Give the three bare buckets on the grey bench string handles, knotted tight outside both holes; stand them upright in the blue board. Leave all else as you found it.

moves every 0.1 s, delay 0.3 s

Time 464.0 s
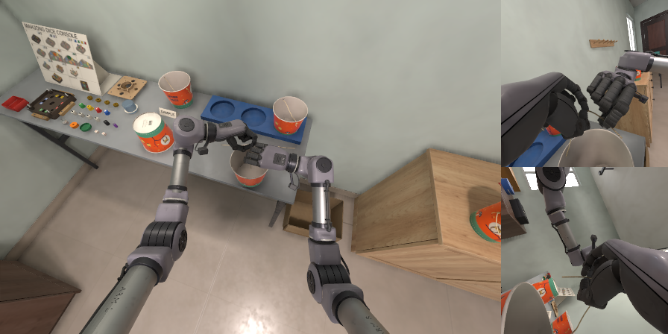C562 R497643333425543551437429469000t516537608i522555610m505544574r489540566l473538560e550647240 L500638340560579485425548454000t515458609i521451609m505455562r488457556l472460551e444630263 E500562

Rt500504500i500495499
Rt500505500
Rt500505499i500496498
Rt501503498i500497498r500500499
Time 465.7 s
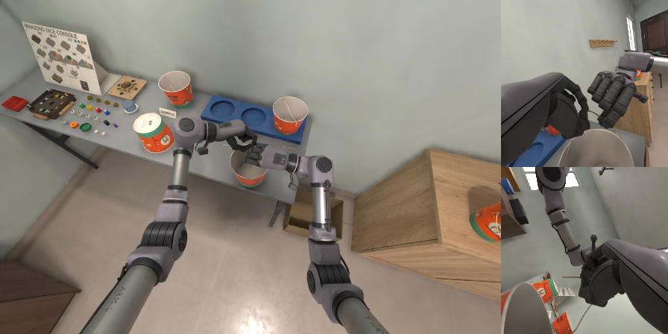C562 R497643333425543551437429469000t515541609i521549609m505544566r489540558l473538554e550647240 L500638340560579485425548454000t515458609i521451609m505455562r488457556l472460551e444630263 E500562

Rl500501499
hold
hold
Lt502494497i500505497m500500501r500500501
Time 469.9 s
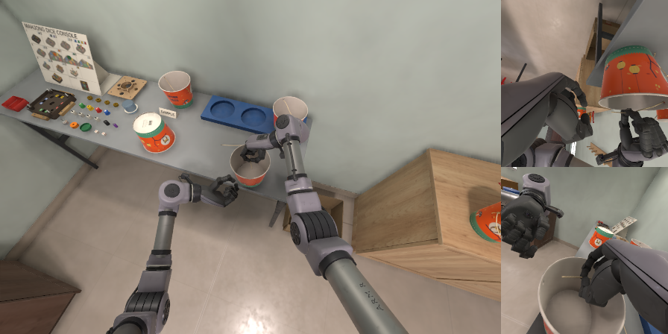C562 R497666342471592475408481534000t515541609i521549609m505545563r488543556l472540551e537622268 L488660316588482544467411531004t516467609i522440609m505456574r489460566l473463559e433653222 E500562

L501502500505502501500
hold
hold
hold
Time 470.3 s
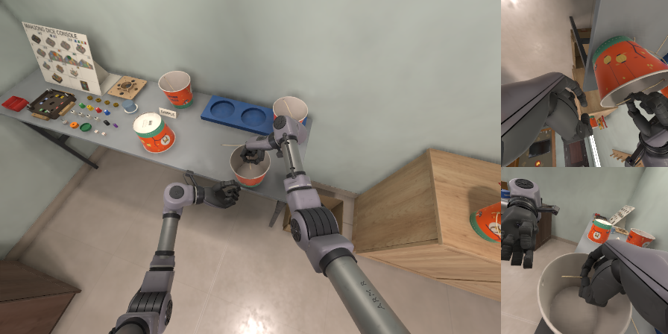C562 R497668342472592471409485539000t515541609i521549609m505545563r488543556l472540551e537620270 L489663315592478531473405513004t516467609i522440609m505456574r489460566l473463559e434653222 E500562

R500503498500502499500
R500506496501503497500
R499510493501504496500
R499512492502504495500
R499512493502504495500
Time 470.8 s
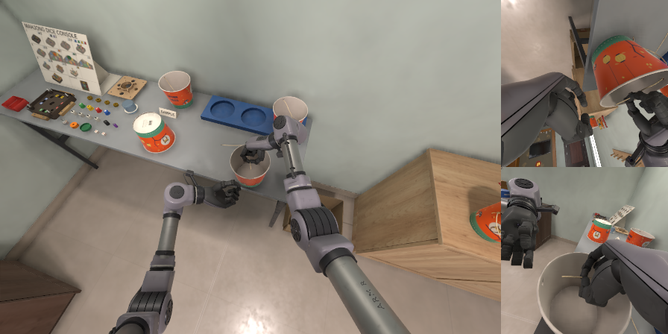C562 R497668342473592471410485540000t515541609i521549609m505545563r488543556l472540551e537621269 L489662315592477531472405513004t516467609i522440609m505456574r489460566l473463559e434653222 E500562

R499509495501503497500
hold
R500501500500501499500 L500500500
hold
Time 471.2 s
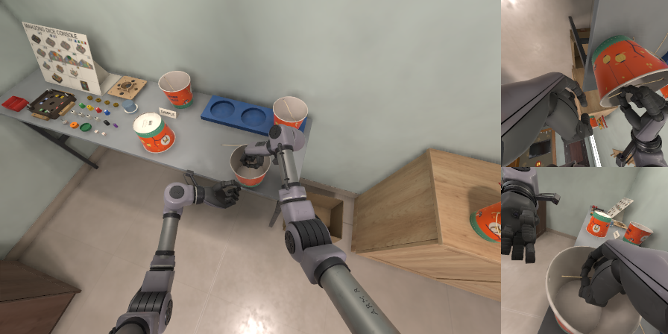C562 R497674339477594475412491546000t515541609i521549609m505545563r488543556l472540551e533628262 L489662315592477531472405513004t516467609i522440609m505456574r489460566l473463559e434653222 E500562

hold
hold
R500500500501499500500
R500499499502498502500
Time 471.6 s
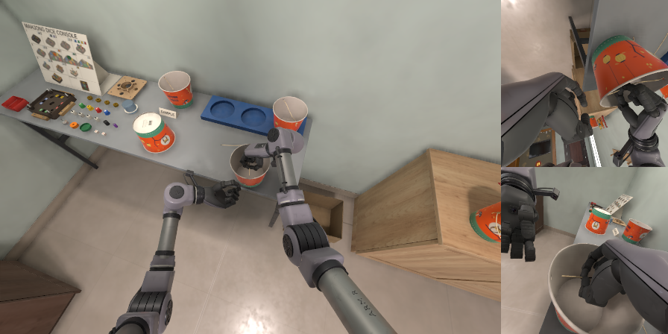C562 R497674339478595476412492547000t515541609i521549609m505545563r488543556l472540551e533628262 L489662315592477531472405513004t516467609i522440609m505456574r489460566l473463559e434653222 E500562

R500498499504497503500
R501498497506497503500
R501498495506497503500
R500499493503498503500
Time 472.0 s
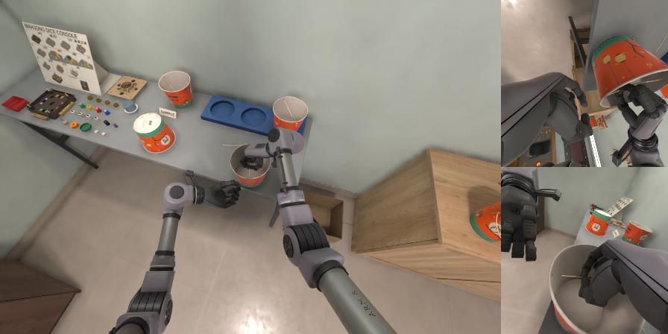C562 R497674339477595478411488544000t515541609i521549609m505545563r488543556l472540551e533629261 L489662315592477531472405513004t516467609i522440609m505456574r489460566l473463559e434653222 E500562

R500500492
R500500493
R500501493499499500500
R499501492498495501500
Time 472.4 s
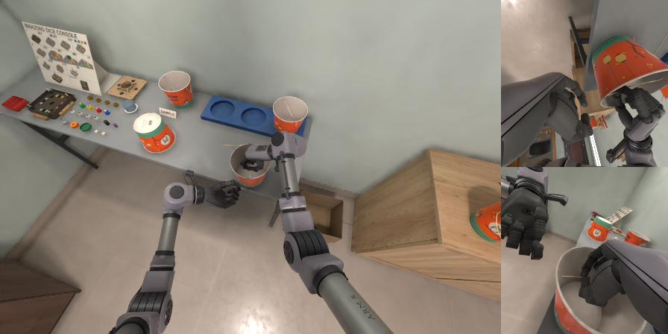C562 R497673336474595483410483541000t515541609i521549609m505545563r488543556l472540551e533632257 L489662315592477531472405513004t516467609i522440609m505456574r489460566l473463559e434653222 E500562

R498500492496491503500
R497500492494487504500
R498501492493485504500
R498501493494488503500
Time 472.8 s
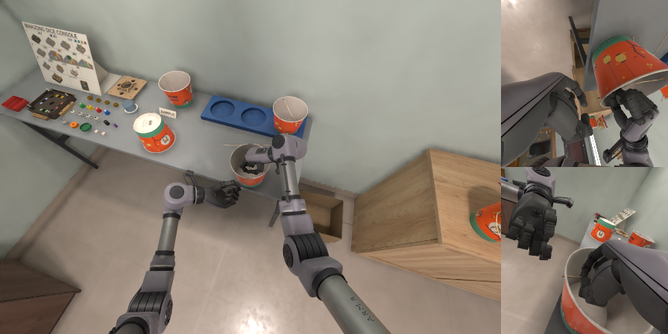C562 R497674332473594478408482535000t515541609i521549609m505545563r488543556l472540551e534632257 L489662315592477531472405513004t516467609i522440609m505456574r489460566l473463559e434653222 E500562

R499500495496492502500
R499500498498496501500
hold
R500500500
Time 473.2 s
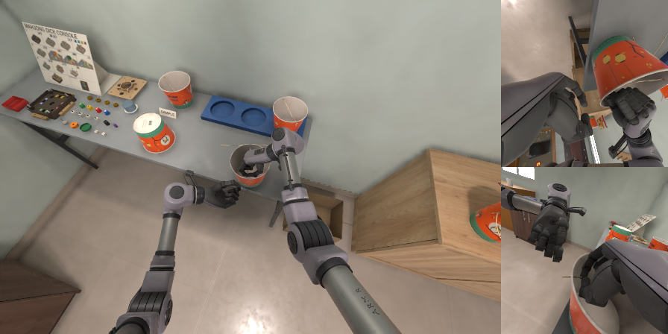C562 R496674329474591467404481522000t515541609i521549609m505545563r488543556l472540551e536627263 L489662315592477531472405513004t516467609i522440609m505456574r489460566l473463559e434653222 E500562

hold
hold
L503504502501499497500t500501500
L507508504502499492500
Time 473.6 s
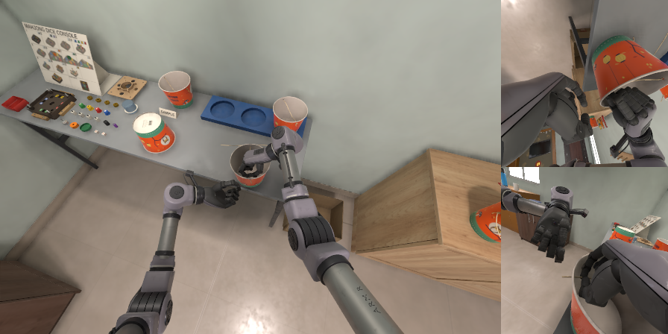C562 R496674329474590465404480520000t515541609i521549609m505545563r488543556l472540551e536626265 L489662315592477531472405513004t516467609i522440609m505456574r489460566l473463559e434653222 E500562

L513515506504497485500
L519520508506496480500
L521519509506495481500
L519513509504496485500
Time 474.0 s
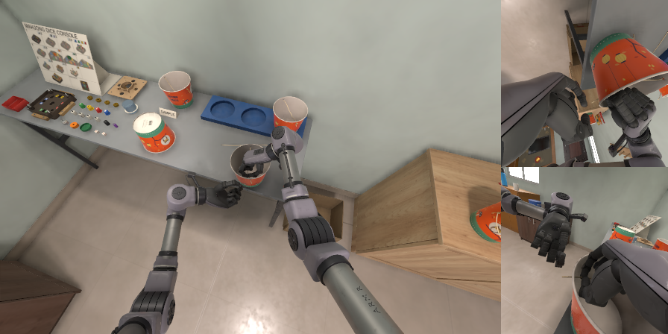C562 R496674329474590465404480520000t515541609i521549609m505545563r488543556l472540551e536626265 L492665317588466532461408510005t515468609i522440609m505456574r489460566l473463559e438653222 E500562

L516505508502497491500
L512498506501499496500
L508496503
L505496502
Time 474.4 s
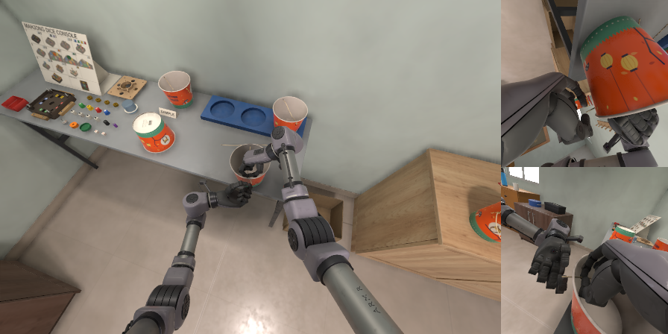C562 R496674329474590465404480520000t515541609i521549609m505545563r488543556l472540551e536626265 L500670320577445533441419501005t515468609i522440609m505456574r489460566l473463559e447652227 E500562

hold
hold
hold
hold
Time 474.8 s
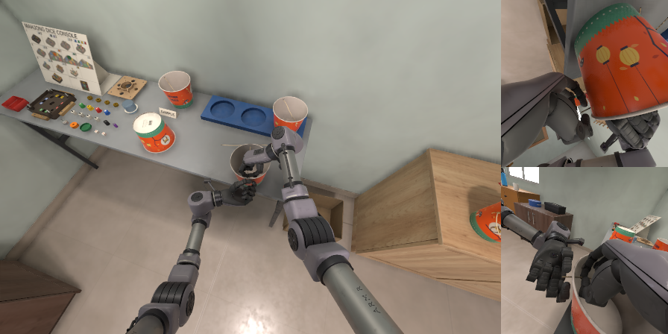C562 R496674329474590465404480520000t515541609i521549609m505545563r488543556l472540551e536626265 L502669321576444533440420501005t515468609i522440609m505456574r489460566l473463559e448652228 E500562

hold
Lt500496500i500503500
Lt500495500i500505500
Lt500495500
Lt500496500i500505500
Lt500497500i500505500
Lt500497500i500505500
Lt500496500i500505500
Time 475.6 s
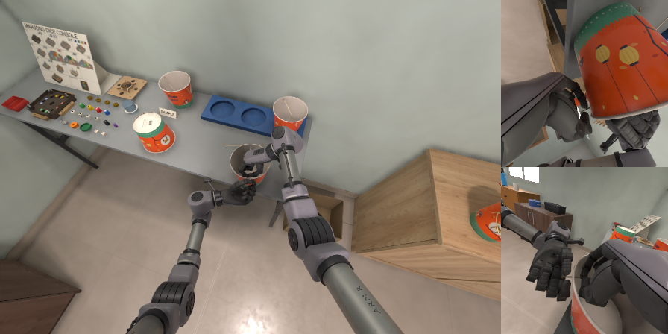C562 R496674329474590465404480520000t515541609i521549609m505545563r488543556l472540551e536626265 L502669321576444533441420501000t516464609i522444609m505456574r489460566l473463559e448652228 E500562

Lt500496500i500505499
Lt500495499i500505498
Lt500494499
hold
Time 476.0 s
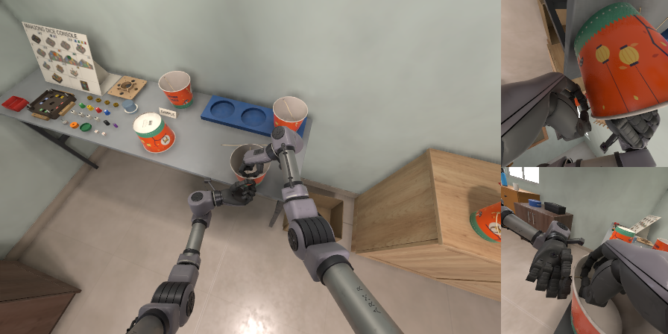C562 R496674329474590465404480520000t515541609i521549609m505545563r488543556l472540551e536626265 L502669321576444533441420501000t516460609i521450610m505456574r489460566l473463559e448652228 E500562

Lt501497498
Lt501495496i500506496m500500498r500500498l500500498
Lt501492495i499508494m500500497r500500497
Lm500500497l500500497
Lm500500497r500500497
Lm500500497r500500497l500500498
Lm500500497l500500498
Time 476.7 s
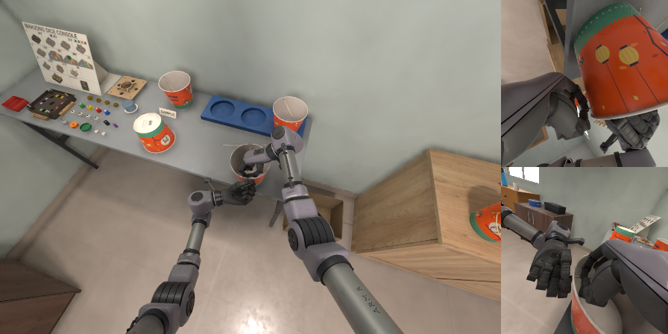C562 R496674329474590465404480520000t515541609i521549609m505545563r488543556l472540551e536626265 L502669321576444533441420501000t514458608i521451609m505456572r489460563l473463557e448652228 E500562

Lm500500497r500500497l500500498
Lm500500497l500499498
Lm500500497r500499497l500499498
Rt502505497i500495496r500500501 Lm500500497l500499498
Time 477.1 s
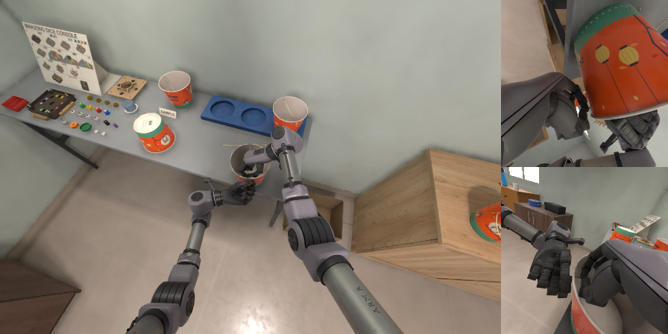C562 R496674329474590465404480520000t515541609i521549609m505545563r488543556l472540551e536626265 L502669321576444533441420501000t514458608i521451609m505456568r489460560l473463555e448652228 E500562

Rt501500498i500502498m500499505r500498504l500499503 Lm500500497r500499498l500499498
R500500501t501494500i501509500m500500506r500498508l500499504 Lm500499498r500499499
Rt501492501i501511501m500498508r500500507l501497506 Lr500499499l500499499
Rt501491501i501511502m500499507r500499506l500498506 Lm500499499r500499499l500499499
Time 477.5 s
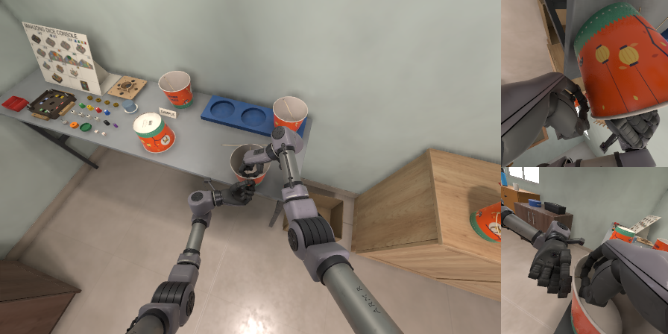C562 R496674329474590465404480520000t515541608i521549609m505545563r488543556l472540551e536626265 L502669321576444533441420501000t514458608i521451609m505456565r488459557l473461552e448652228 E500562

Rt500495501i500505501m500500505
Rt500498500i500501500
hold
hold
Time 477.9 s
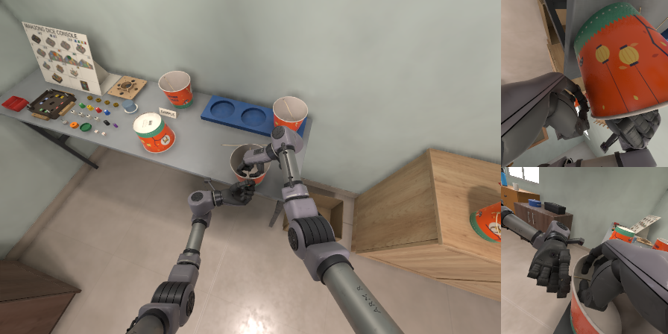C562 R496674329474590465404480520004t516533609i522560610m505543572r489541565l473537558e536625265 L502669321576444533441420501000t514458608i521451609m505455563r488457556l472460551e448652228 E500562

Rt500501500
R500500501
R499500502
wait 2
R500498501
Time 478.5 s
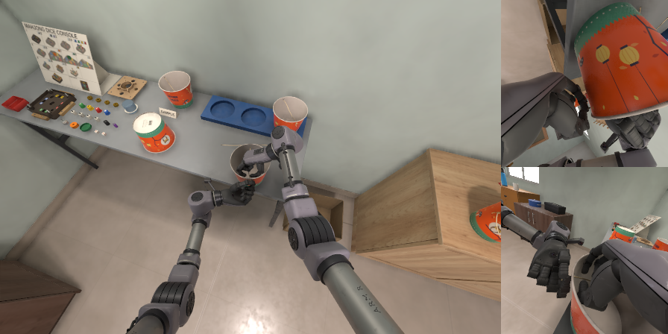C562 R496674330474590465404480520004t516533609i522560610m505544574r489540566l473537559e536625266 L502669321576444533441420501000t514458608i521451609m505455563r488457556l472460551e448652228 E500562

R501496502
R503491504 L500499499498500501500
R506485504499501500500 L500498497494500502500
R509482503498503501500 L499497492487500505500
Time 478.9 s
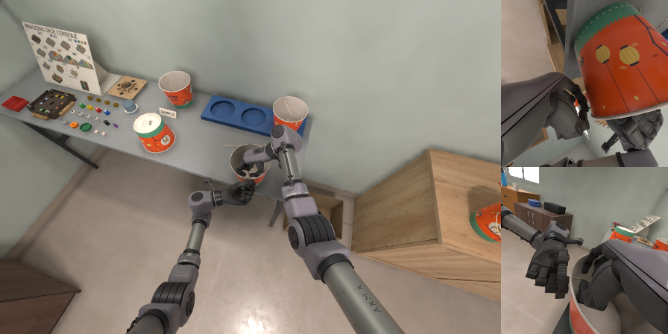C562 R496673330474590465404480520004t516533609i522560610m505544574r489540566l473537559e536624266 L502669321576444533441420501000t514458608i521451609m505455563r488457556l472460551e448652228 E500562

R513480501496504501500 L499494487478501509500
R515481498495505501500 L498491484473502510500
R515481496494506502500 L498489484471501510500
R517484492491510503500 L499486483472499507500
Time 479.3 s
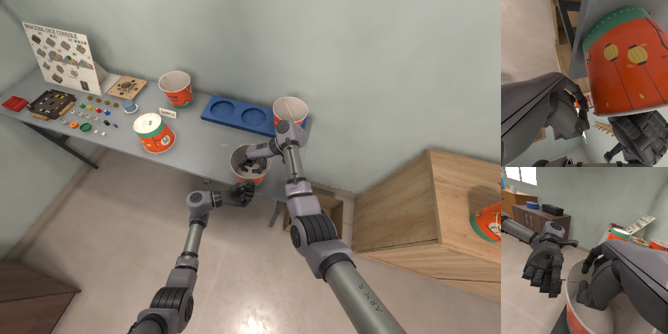C562 R499667331473589464405480523004t516533609i522560610m505544574r489540566l473537559e537624266 L502668319579454540445417513000t514458608i521451609m505455563r488457556l472460551e448653224 E500562

R519486487488514504500 L501482482474495503500
R520489482486517506500 L503480481477492499500
R518490479485519507500 L503478482480490497500
R514491476483520507500 L502478484481490496500
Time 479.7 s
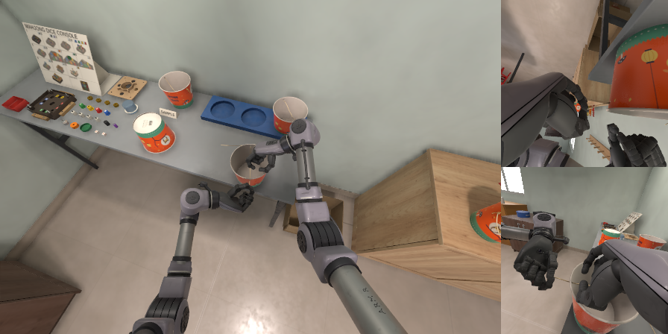C562 R506658328463583458410481540004t516533609i522560610m505544574r489540566l473537559e544632261 L502663312582486556454425548000t514458608i521451609m505455563r488457556l472460551e445654217 E500562

R508491474482520508500 L501478486483491496500
R502492473482519508500 L501478489485492497500
R497494473483519508500 L502480491487493497500
R495494475484518508500 L501481493488494497500
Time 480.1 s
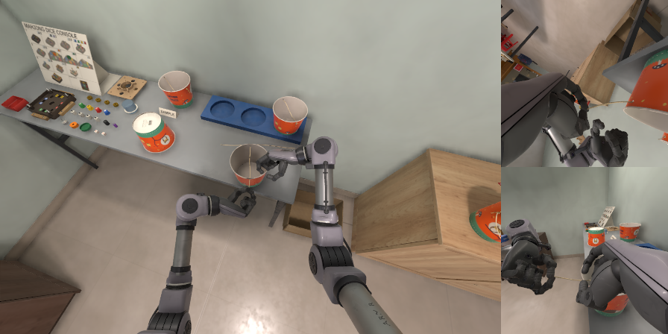C562 R511653318443568454428485568004t516533609i522560610m505544574r489540566l473537559e553643246 L502654305572500570443443559000t514458608i521451609m505455563r488457556l472460551e448655210 E500562

R494495479486514508500 L500484493490495497500
R495495485488511507500 L500486495492496498500
R495496489490509505500 L501489496494497498500
R496497493493507503500 L501491498496498498500
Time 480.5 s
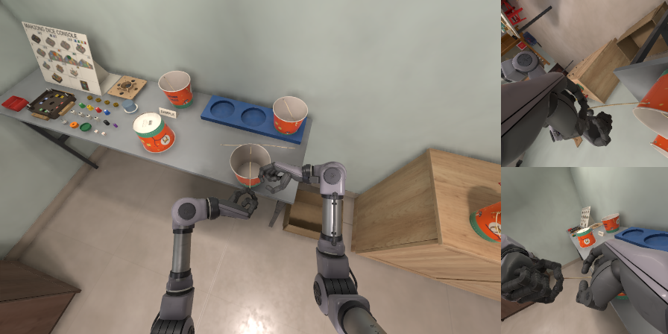C562 R510650308426552456446495584004t516533609i522560610m505544574r489540566l473537559e554650233 L502647302566509575436455562000t514458608i521451609m505455563r488457556l472460551e450655209 E500562

R497498496495505502500 L501494498497498499500
R499499498
R500500499499501501500 L500499500
hold
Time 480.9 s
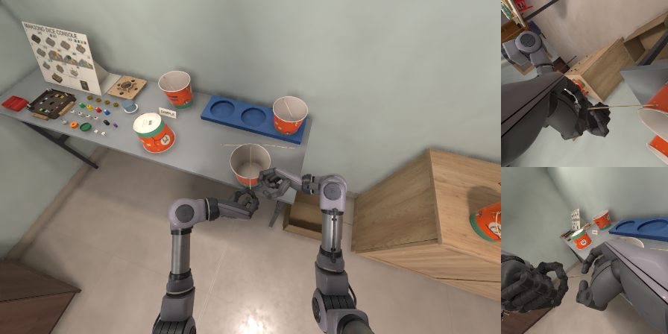C562 R507648304418541460458503591004t516533609i522560610m505544574r489540566l473537559e553653224 L502643301563514577432462563000t514458608i521451609m505455563r488457556l472460551e451655209 E500562

hold
hold
R498499501502497501500t500499500
R496499501505494502500
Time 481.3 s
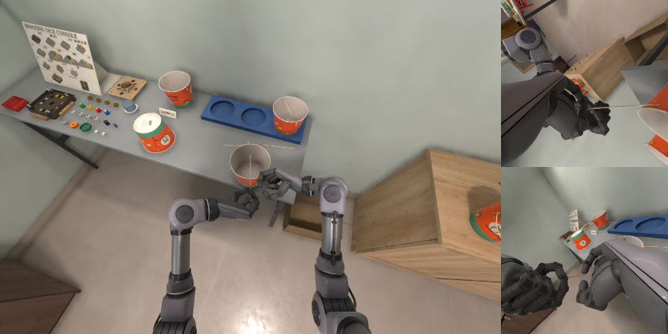C562 R507648304417540461459504591004t516533609i522560610m505544574r489540566l473537559e553653222 L502642300562515577432462562000t514458608i521451609m505455563r488457556l472460551e451655209 E500562

R492498501509489504500
R489497501511485505500
R487497501511485506500
R487499499509488505500
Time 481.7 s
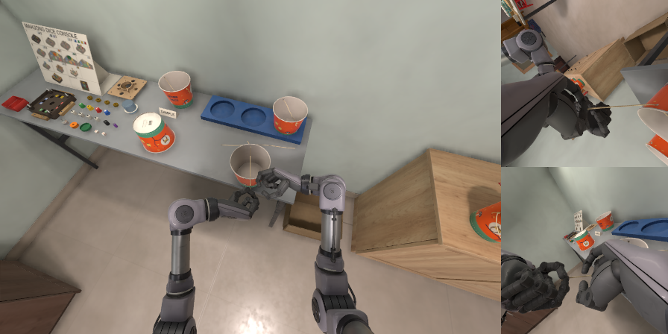C562 R506648304418540458454499589005t516532609i522560610m505544574r489540566l473537559e553653224 L502642301562515577432462562000t514458608i521451609m505455563r488457556l472460551e451655209 E500562

R488503495505493502500
R490504494
R493504495
R495502496
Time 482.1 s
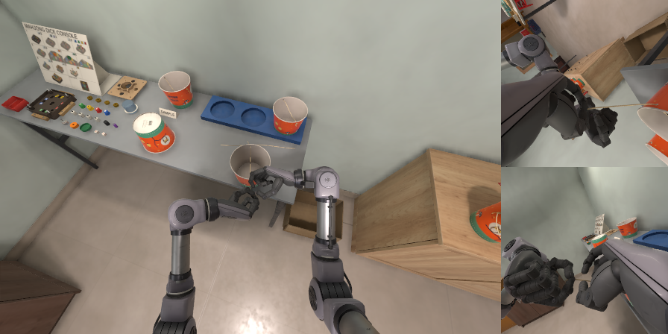C562 R501647303425541448438482576005t516532609i522560610m505544574r489540566l473537559e551651230 L502642301562515577432462562000t514458608i521451609m505455563r488457556l472460551e451655208 E500562

hold
hold
R500501500
hold
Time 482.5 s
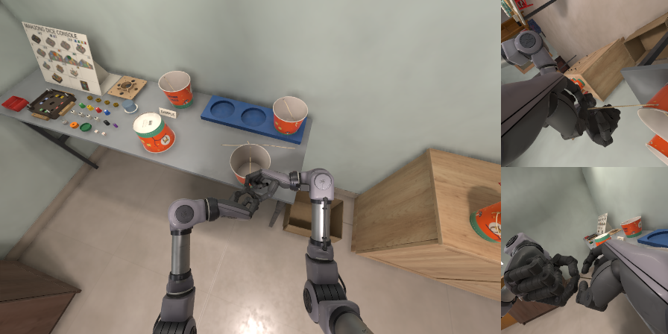C562 R498648301425541448437482576005t516532609i522560610m505544574r489540566l473537559e547651229 L502642301562515577432462562000t514458608i521451609m505455563r488457556l472460551e451655209 E500562

hold
R499500500
R499501499
R499501499
hold
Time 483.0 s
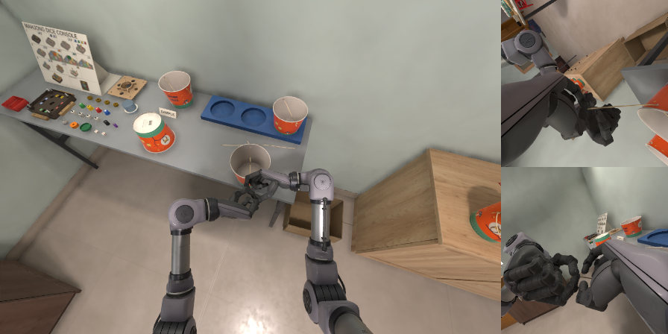C562 R498649301425541448437482576005t516532609i522560610m505544574r489540566l473537559e547651229 L502642301562515577432462562000t514458608i521451609m505455563r488457556l472460551e451655209 E500562

hold
Rt500502500i500498500
Rt500505500i500495500
hold
Rt500504500i500495500
Rt500503500i500495500
